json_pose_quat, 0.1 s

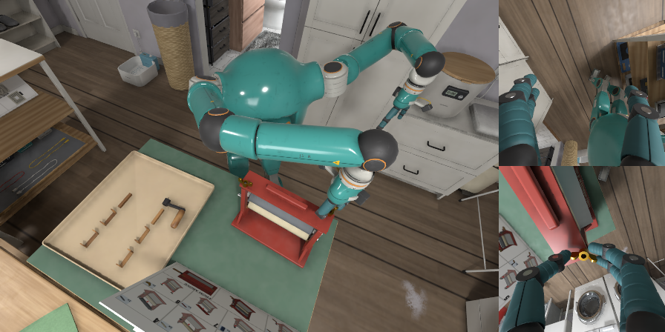R 536 3 247, -1 1 -100, -39 92 1, 30, tips 0 -25 146, 12 17 145, -12 28 147. L 240 420 182, 0 0 -100, 42 -91 0, 126, tips 0 75 145, 12 -74 147, -12 -74 147. Base. Camera 727 -286 782, -55 19 -81, 26 96 5
{"right": {"position": [0.536, 0.003, 0.247], "rotation": [0.003, 0.198, -0.980, -0.005], "gripper": 0.030, "thumb": [0.000, -0.025, 0.146], "index": [0.012, 0.017, 0.145], "middle": [-0.012, 0.028, 0.147]}, "left": {"position": [0.240, 0.420, 0.182], "rotation": [0.001, 0.976, 0.217, 0.000], "gripper": 0.126, "thumb": [0.000, 0.075, 0.145], "index": [0.012, -0.074, 0.147], "middle": [-0.012, -0.074, 0.147]}, "base": [0.000, 0.000, 0.000]}

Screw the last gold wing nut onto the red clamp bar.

{"right": {"position": [0.535, 0.004, 0.246], "rotation": [0.003, 0.116, -0.993, -0.005], "gripper": 0.016, "thumb": [0.000, -0.016, 0.144], "middle": [-0.012, 0.015, 0.144]}}
